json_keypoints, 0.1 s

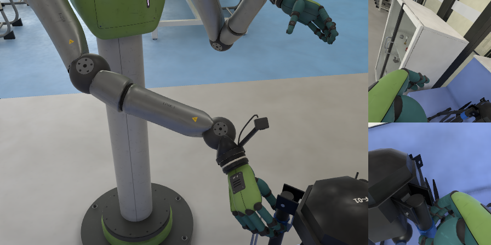R 757 99 293, 48 57 -67, 76 -65 0, 26, tips 15 26 124, 21 67 126, 4 68 126, -12 60 122, -28 62 109. L 441 398 542, 78 -44 -44, -45 -89 7, 96, tips 15 12 123, 21 -106 124, 4 -106 125, -13 -107 122, -28 -104 102. Camera 1107 -296 890, -73 36 -58, 43 90 1
{"right": {"points": [699.2, 31.1, 373.4, 739.2, 114.3, 293.2, 774.6, 84.3, 293.1], "thumb": [14.8, 26.3, 124.0], "index": [20.8, 67.2, 125.7], "middle": [3.7, 68.0, 125.5], "ring": [-12.3, 60.1, 121.8], "little": [-27.6, 62.0, 109.2]}, "left": {"points": [347.0, 450.1, 595.1, 414.6, 346.3, 545.9, 467.2, 449.3, 537.6], "thumb": [15.0, 12.0, 123.1], "index": [21.1, -105.6, 124.2], "middle": [4.0, -106.2, 125.3], "ring": [-12.6, -106.9, 121.5], "little": [-28.2, -104.4, 102.2]}}

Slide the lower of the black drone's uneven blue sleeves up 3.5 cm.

{"right": {"points": [699.4, 31.0, 380.0, 745.0, 109.4, 299.8, 768.9, 89.2, 299.7], "thumb": [16.5, 41.8, 119.9], "index": [20.3, 57.0, 122.8], "middle": [4.1, 60.3, 123.3], "ring": [-12.3, 59.9, 121.7], "little": [-27.6, 61.9, 109.2]}, "left": {"points": [346.9, 450.1, 595.2, 414.5, 346.3, 546.0, 467.1, 449.3, 537.6]}}
